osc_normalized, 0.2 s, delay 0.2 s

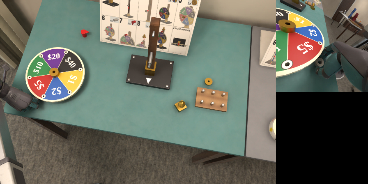R 595 343 20, 17 -6 -98, -32 -95 0, 38, tips 15 21 122, 24 74 123, 6 74 122, -9 31 78, -18 32 69. Base. Camera 380 -190 1131, 31 8 -95, 24 -97 0

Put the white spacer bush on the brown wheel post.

[0.000, 0.000, 0.000, 0.000, 0.000, 0.000, 0.76, 0.000, 0.020, 0.003, 0.000, -0.020, 0.000, 0.000, -0.030, 0.006, 0.000, 0.000, 0.000, 0.000, 0.000, 0.000, 0.000, 0.000, 0.000]
